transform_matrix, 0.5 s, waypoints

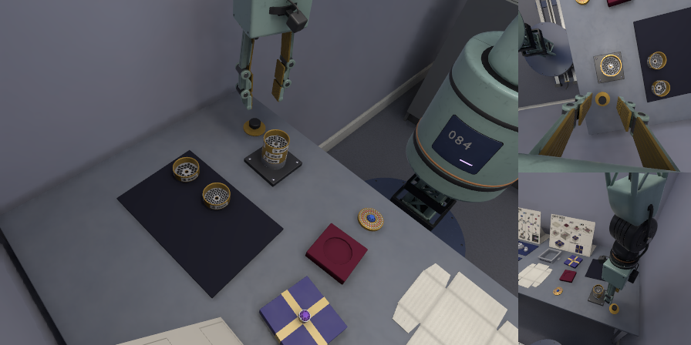R 469 -372 924, 0 0 -100, 95 -30 0, 64. Camera 920 43 1422, -46 -41 -79, -73 68 7
matrix: 0.302 0.953 0.001 0.469 0.953 -0.302 0.002 -0.372 0.003 0.000 -1.000 0.924; gripper: 0.064

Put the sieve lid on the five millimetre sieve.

matrix: -0.081 0.997 -0.003 0.459 0.997 0.081 -0.001 -0.399 0.000 -0.003 -1.000 0.900; gripper: 0.058
